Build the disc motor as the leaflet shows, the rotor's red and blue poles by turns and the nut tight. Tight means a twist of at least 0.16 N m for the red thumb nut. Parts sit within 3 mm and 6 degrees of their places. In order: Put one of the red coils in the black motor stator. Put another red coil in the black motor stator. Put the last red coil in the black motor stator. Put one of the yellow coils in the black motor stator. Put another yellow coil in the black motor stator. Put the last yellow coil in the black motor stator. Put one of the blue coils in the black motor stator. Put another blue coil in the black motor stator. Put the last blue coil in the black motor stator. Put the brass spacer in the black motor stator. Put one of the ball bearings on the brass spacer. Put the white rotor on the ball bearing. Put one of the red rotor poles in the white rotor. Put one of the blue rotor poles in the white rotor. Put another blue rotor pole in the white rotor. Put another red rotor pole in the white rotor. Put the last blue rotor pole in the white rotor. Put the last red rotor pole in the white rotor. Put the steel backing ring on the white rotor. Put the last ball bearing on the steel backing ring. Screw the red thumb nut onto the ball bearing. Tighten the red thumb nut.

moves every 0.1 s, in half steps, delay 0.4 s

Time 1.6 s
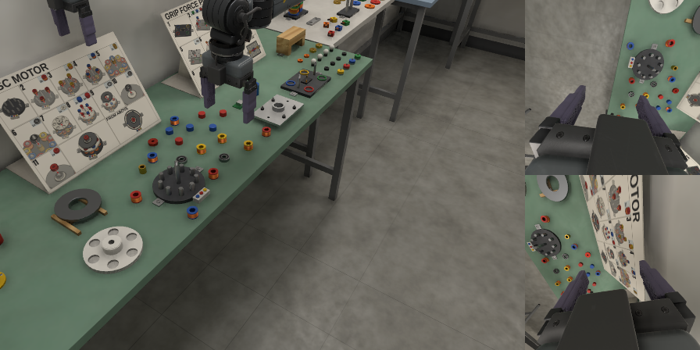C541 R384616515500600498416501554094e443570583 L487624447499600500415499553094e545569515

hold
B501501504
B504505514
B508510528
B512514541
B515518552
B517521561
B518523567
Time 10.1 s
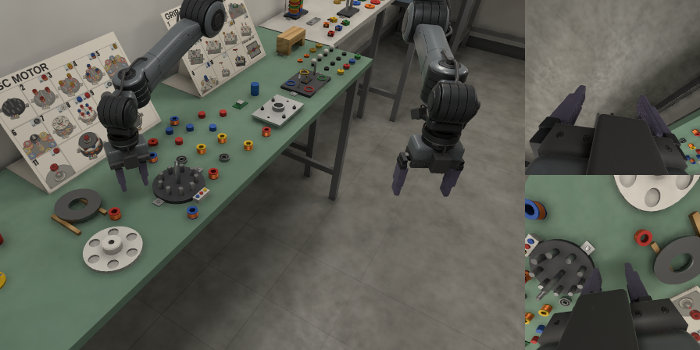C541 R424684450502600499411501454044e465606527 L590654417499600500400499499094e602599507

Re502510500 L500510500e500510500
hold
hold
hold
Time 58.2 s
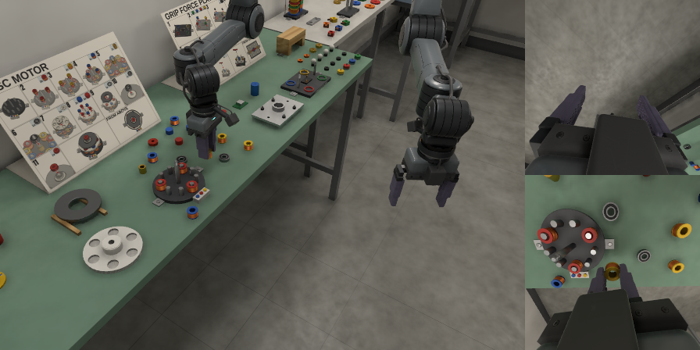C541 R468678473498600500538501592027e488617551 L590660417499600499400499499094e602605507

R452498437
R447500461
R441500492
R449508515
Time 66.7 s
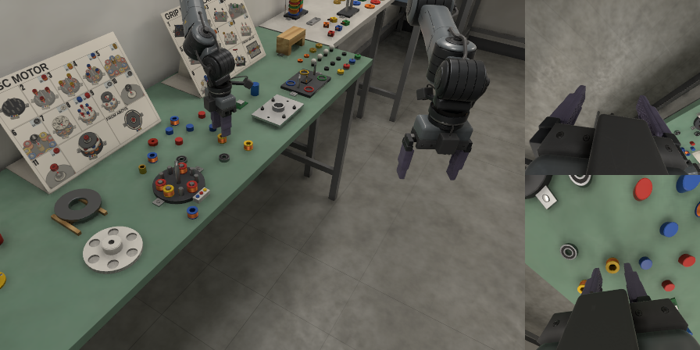C541 R474687516500600498439501580042e445580581 L590640417499600500400499499094e602585507

R500510500
R500506500
hold
hold
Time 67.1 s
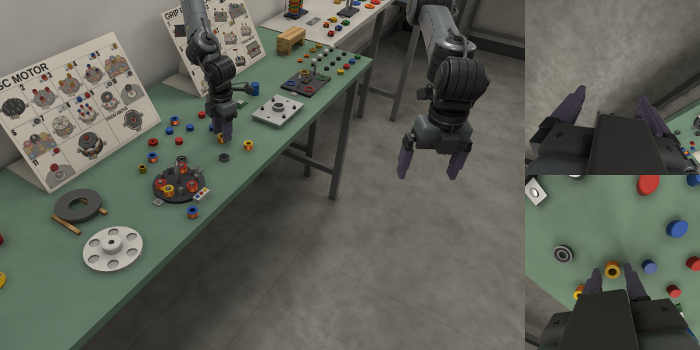C541 R475692516500600498439501580042e446581579 L590640417499600500400499499094e602585507

R500500500500500500479
hold
hold
hold
hold
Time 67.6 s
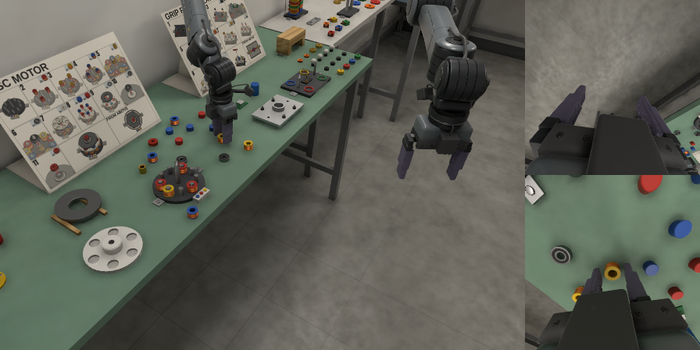C541 R475693516500600498439501579042e446581579 L590640417499600500400499499094e602585507

hold
R500498500500500500493
R500498500500500500504
hold
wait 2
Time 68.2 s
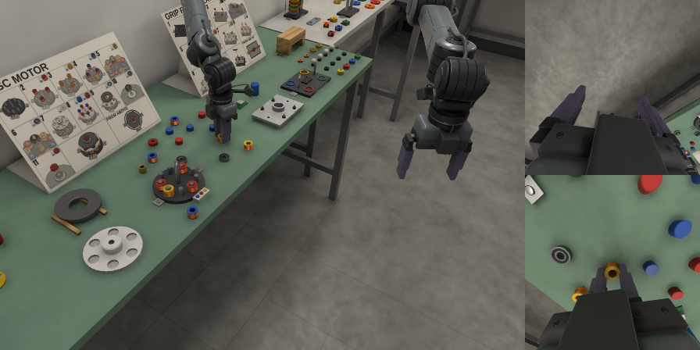C541 R475693516500600498439501579026e446581579 L590640417499600500400499499094e602585507

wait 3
R500486498
R502468498
R500450498e489486517
R496440492
R478452469
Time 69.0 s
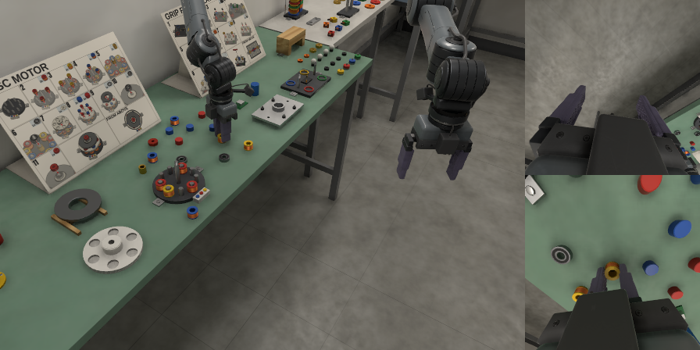C541 R475691516500600498439501580026e446581579 L591640417499600500400499499094e602585507

R461472448
R452486435
R450496435
R450500433e496518442
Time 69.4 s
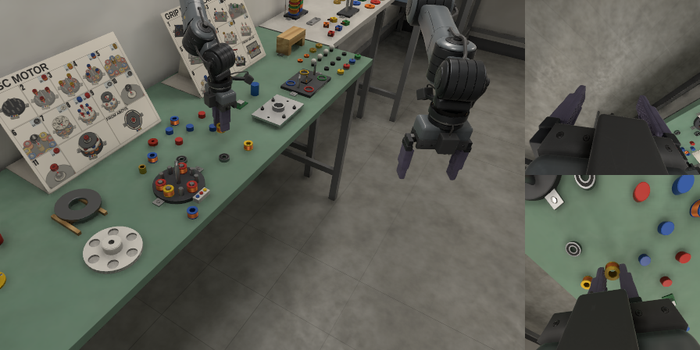C541 R473680513500600498439502579026e445579582 L590640417499600500400499499094e602585507

R448502431
R444500429
R448500429
R448498429
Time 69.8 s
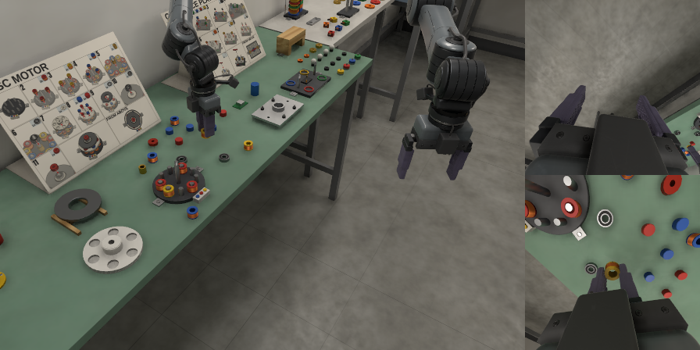C541 R462679499500600498439501579026e446584572 L591640417499600500400499499094e602585507

R450498433
R457504447
R467512460
R483518477
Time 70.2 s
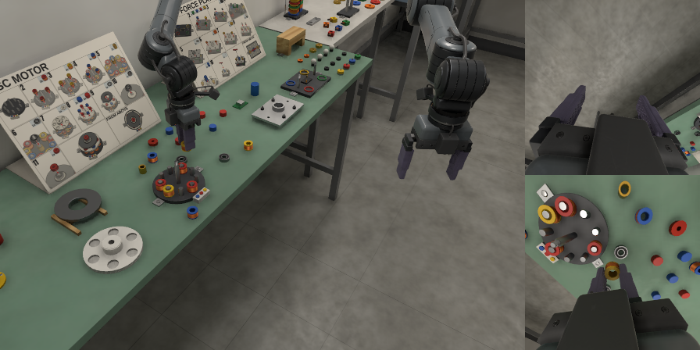C541 R450679483500600498439501579026e445586557 L590640417499600499400499499094e602585507

R493520490
R500514498
hold
hold
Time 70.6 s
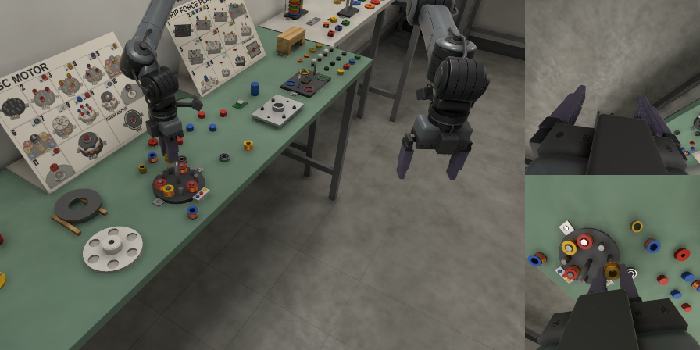C541 R443681473500600498439501580026e444586547 L590640417499600499400499499094e602585507

R500500500
hold
R500502498
R502504498
R502506498
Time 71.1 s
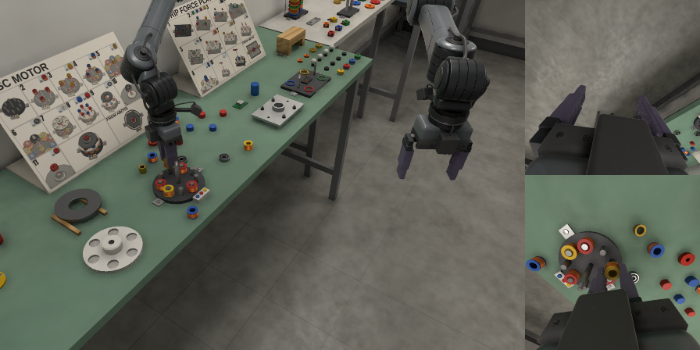C541 R442683473500600498439501580026e444586546 L590640417499600500400499499094e602585507

R500506500
R500506500
R500508500
R500512500
R500514498
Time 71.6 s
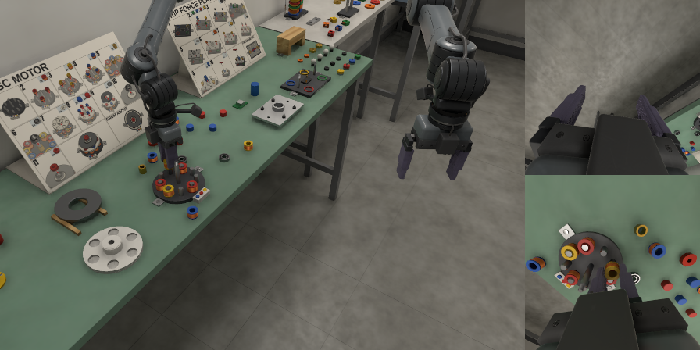C541 R443684473500600498439501579026e444586545 L590640417499600500400499499094e602585507

R500516498
R500516500
R500512500
R500510498
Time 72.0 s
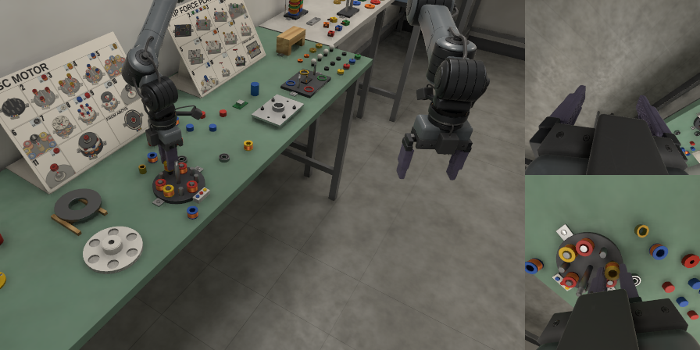C541 R443686473500600498439501579026e444586545 L590640417499600500400499499094e602585507

hold
hold
hold
R500500500
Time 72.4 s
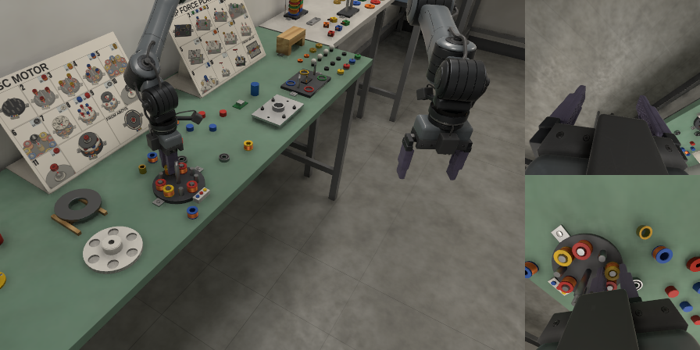C541 R443689473500600498439501579026e445587543 L590640417499600500400499499094e602585507

R500500500500500500515
R500498500500500500510
hold
R500500500
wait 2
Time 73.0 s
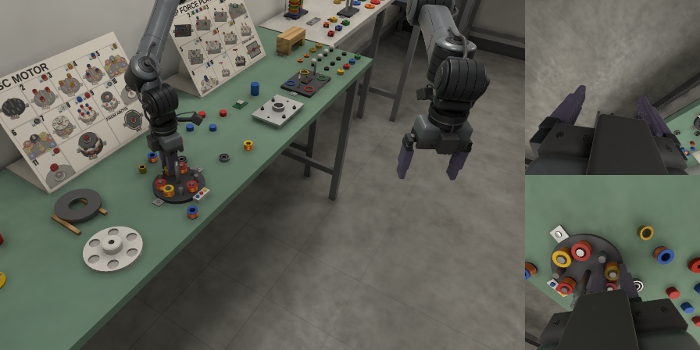C541 R443690473500600498439501579033e445587543 L590640417499600500400499499094e602585507

hold
R500492500
R498482500
R498474500
R498468498
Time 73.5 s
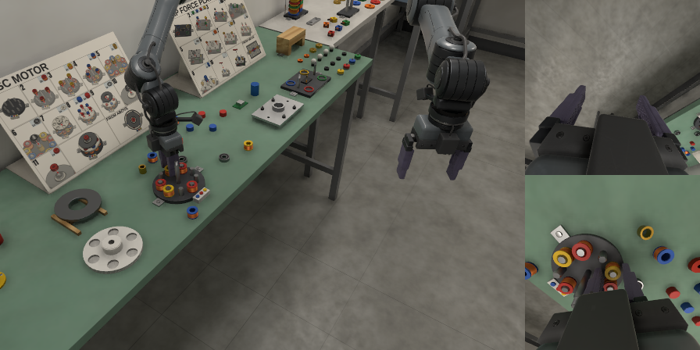C541 R443690473500600498439501579036e445587543 L590640417499600500400499499094e602585507

R500468500
R500472500
R500480500
R500486500
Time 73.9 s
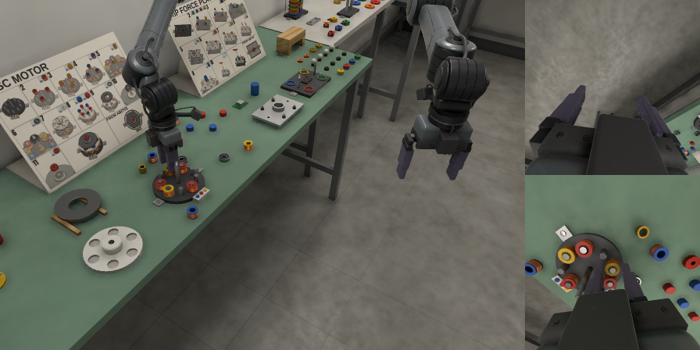C541 R442684473500600498439501580036e444586545 L590640417499600500400499499094e602585507

R502492500
hold
R500500500
hold
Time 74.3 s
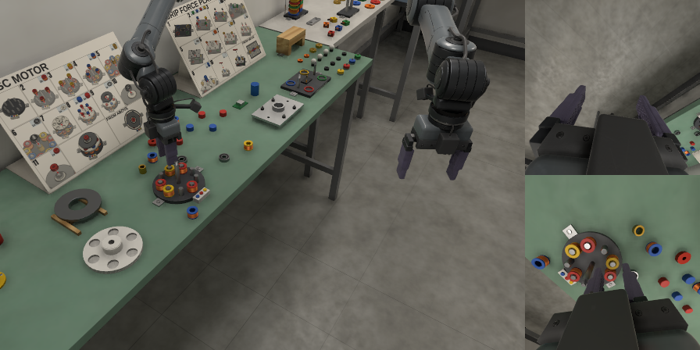C541 R442679473500600498439501580036e444586547 L590640417499600500400499499094e602585507

R500500502
R508500507500494500500
R517500515500488500506
R524502527500482500500
R530502534500476500500
R541502540500472500500e488492533
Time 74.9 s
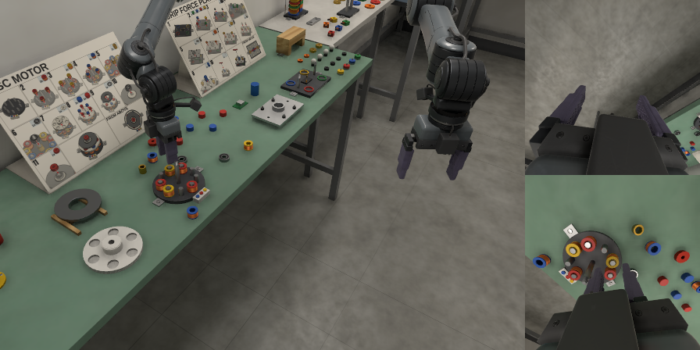C541 R443679473500600498439501579036e444586547 L590640417499600500400499499094e602585507

R549502541500470500500
R551500541500470500500
R552500537500470500500
R554500533500468500500
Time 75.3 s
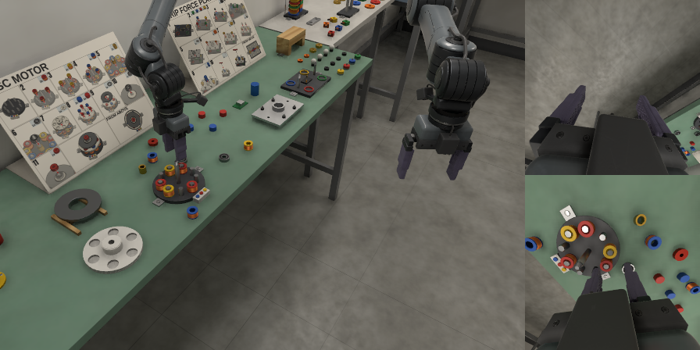C541 R449679479500600498427501569042e442585554 L590640417499600500400499499094e602585507

R556500531500468500500
R556502533500470498500
R556502533500470498500
R556500533500468500500
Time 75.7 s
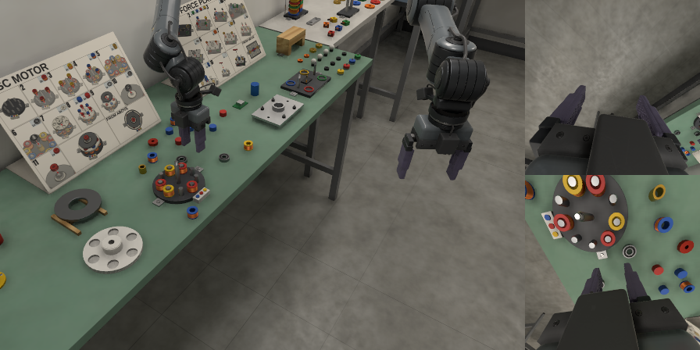C541 R460679488500600498413501549042e441584559 L590640417499600500400499499094e602585507

R556498533500468500500
R556498533500470500500
R556498533500470500500
R556500533500470500500
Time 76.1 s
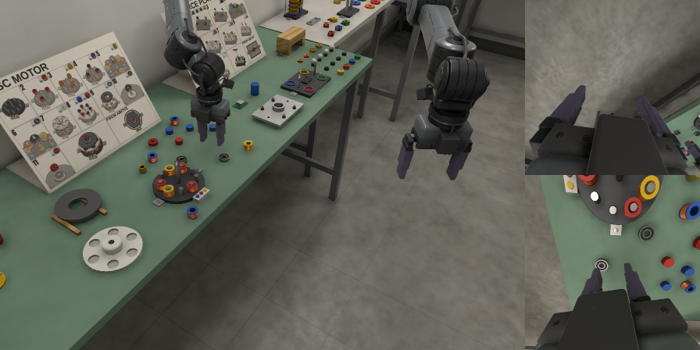C541 R473679495501600498404502527042e440583562 L590640417499600500400499499094e602585507

R552502531500472500500
R542510525500478500500
R531520518500482500500
R517526509
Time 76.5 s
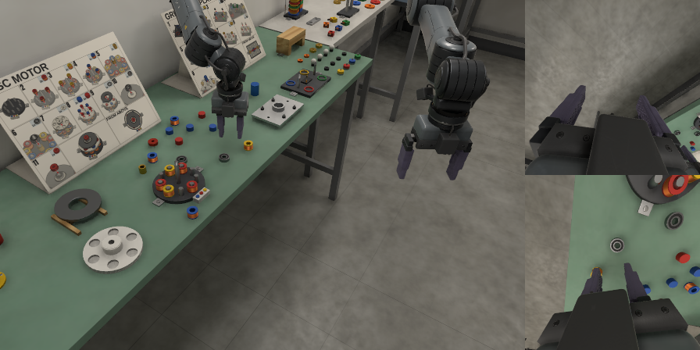C541 R486679502501600498400501503042e440583563 L590640417499600500400499499094e602585507

R504524502
R500514500
hold
hold
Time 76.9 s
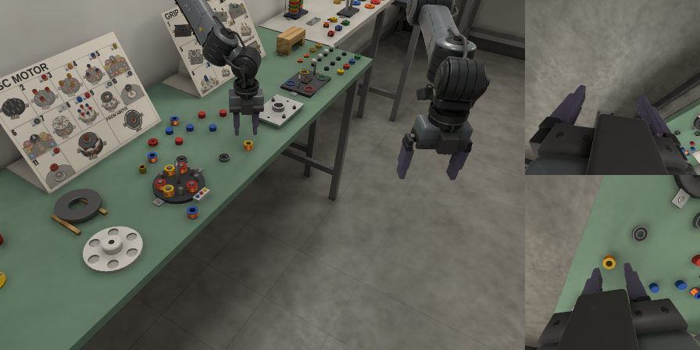C541 R494682507501600498401501487042e440583560 L590640417499600500400499499094e602585507

R502506500
R504514502
R504520500
R504524500e505504484
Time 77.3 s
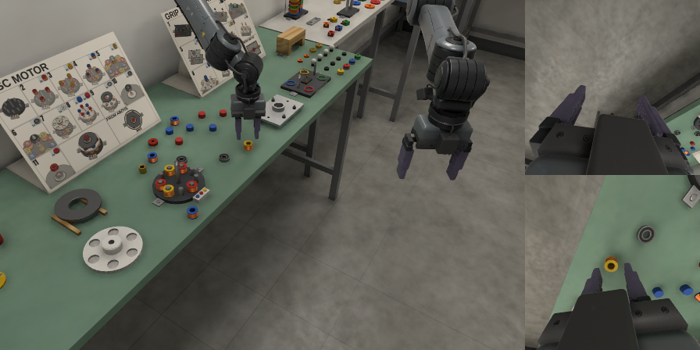C541 R494685507501600498401501487042e441584560 L590640417499600500400499499094e602585507

R504524500
R500520500
R500516502
R500512502
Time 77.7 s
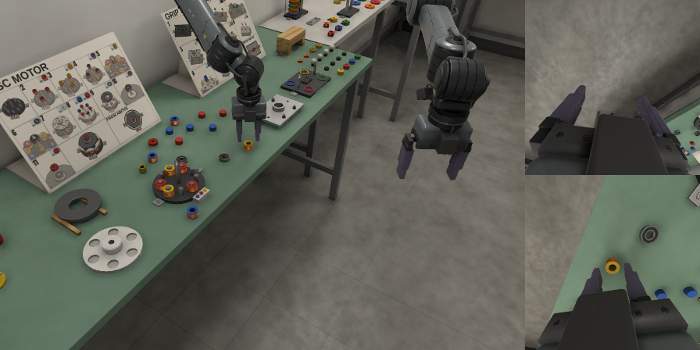C541 R495688507501600498401501487042e442585558 L590640417499600500400499499094e602585507

R500508502
hold
hold
R500500500500500500479
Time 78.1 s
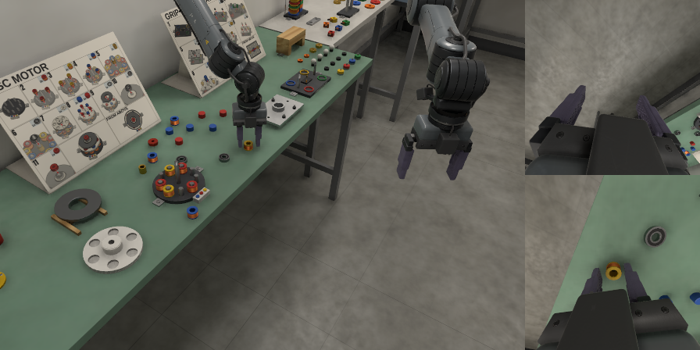C541 R496693507501600498401501487042e443585556 L590640417499600500400499499094e602585507

hold
hold
hold
hold
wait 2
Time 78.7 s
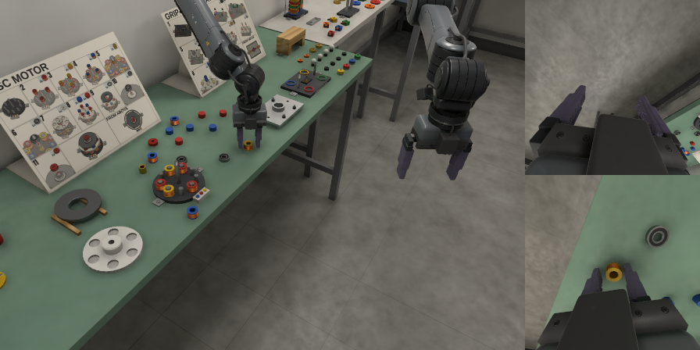C541 R496693508501600498401501487042e443585556 L590640417499600500400499499094e602585507

hold
R500482498500500500494
R498464496
R496448496
R492440493
